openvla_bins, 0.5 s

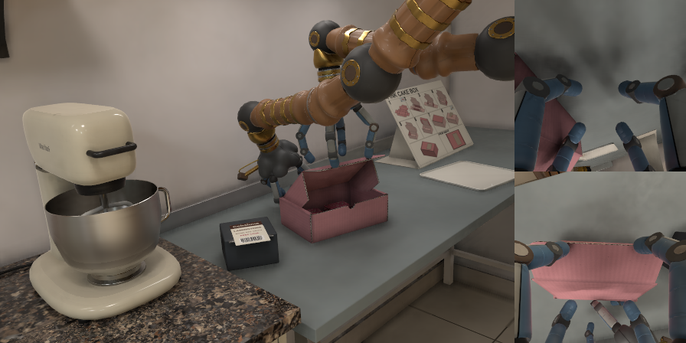R 202 -43 1147, 14 97 18, -94 7 32, 121, tips 0 -72 179, 77 -2 179, 0 69 178, -69 0 179. L 113 58 1349, 44 71 55, -81 5 58, 79, tips 0 50 179, 49 0 179, -2 -49 179, -49 0 179. Base. Camera 1351, -8 -96 -27

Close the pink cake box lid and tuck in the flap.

130 129 120 128 131 128 161 128 128 128 124 129 127 128 129 128 127 128 128 128 128 128 128 128 128 106 128 128 128 128 128 128 129 127 128 128 128 128 128 128 128
